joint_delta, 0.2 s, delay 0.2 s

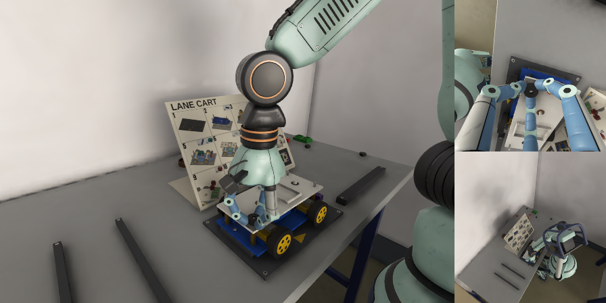R joints -47 -3 131 -12 45 68, 212 228 89, 0 0 -100, 97 -23 0, 17, tips 0 -15 145, 15 8 146, -14 9 145. Torso joints 165. Base. Camera -20 488 360, 71 -60 -37, -64 -77 0

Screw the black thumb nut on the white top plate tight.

R499499499503499692504t500526483i464482471m534479471
